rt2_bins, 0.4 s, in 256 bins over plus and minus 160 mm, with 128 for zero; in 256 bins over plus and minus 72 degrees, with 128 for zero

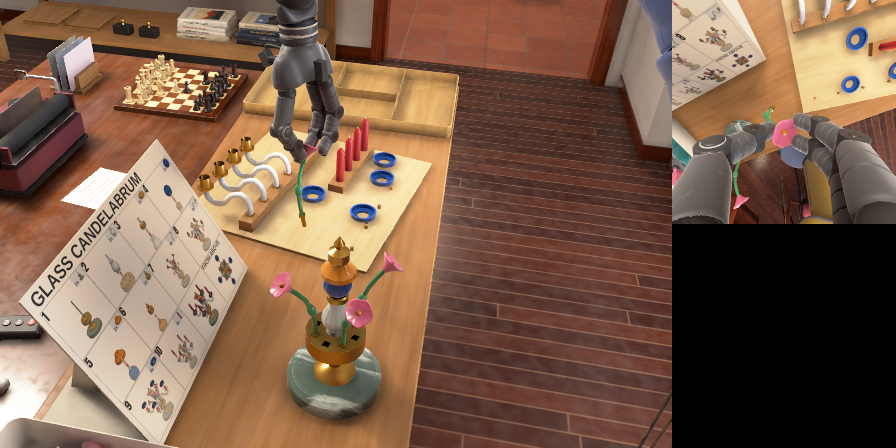R 527 -684 279, -3 13 -99, -93 -38 -2, 20, tips 0 -22 176, 15 20 178, -15 21 178. Base. Camera 961 223 861, -38 -71 -59, -89 46 3

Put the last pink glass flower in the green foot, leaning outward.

0 152 187 133 127 117 183 246 128 128 128 128 128 128 128 128 128 128 128 128
